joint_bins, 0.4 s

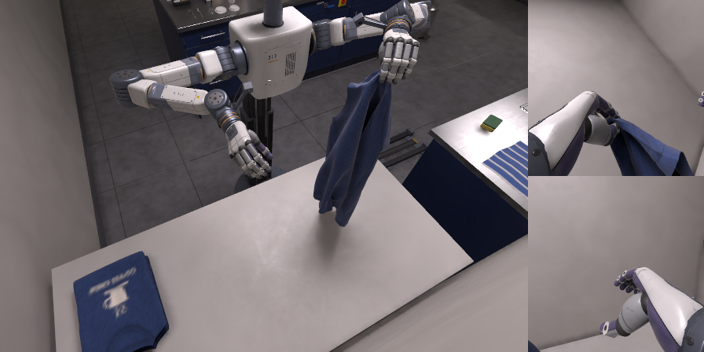R joints -42 99 53 128 32 -44 116, 573 -298 584, 68 46 -58, 73 -50 46, 75, tips 15 2 124, 21 92 125, 4 92 125, -13 92 122, -27 91 108. L joints 117 41 -83 101 68 -31 45, 599 6 760, 56 -53 -64, -47 43 -77, 0, tips 14 -49 120, 19 -58 125, 4 -59 125, -12 -52 122, -28 -55 109. Torso joints 869. Base. Camera 997 -526 1183, -52 27 -81, 46 89 0

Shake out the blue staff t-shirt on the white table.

136 102 124 124 145 153 76 207 128 128 128 128 128 128 128 128 128 128 128 128 128 128 128 130 128 123 124 140 137 116 0 128 128 128 128 128 128 128 128 128 128 128 128 128 128 128 128 128 128 128
